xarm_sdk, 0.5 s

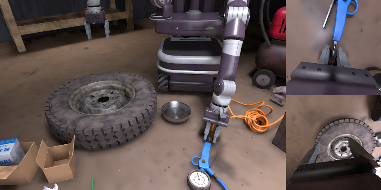R 206 -515 348, 0 0 -100, 0 100 0, 94. L 579 68 23, 29 -15 -95, -26 -96 7, 27. Camera 1204 -101 614, -84 -15 -53, -16 99 -4
right.set_servo_cartesian([206.4, -515.4, 348.0, 179.9, -0.1, -180.0])
right.set_gripper_position(850)
left.set_servo_cartesian([578.6, 67.9, 23.2, 175.8, -18.3, -14.0])
left.set_gripper_position(241)

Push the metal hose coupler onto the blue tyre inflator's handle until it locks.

right.set_servo_cartesian([206.3, -515.4, 348.0, 180.0, -0.1, -180.0])
left.set_servo_cartesian([580.6, 67.8, 22.1, 175.9, -18.4, -13.8])
left.set_gripper_position(153)
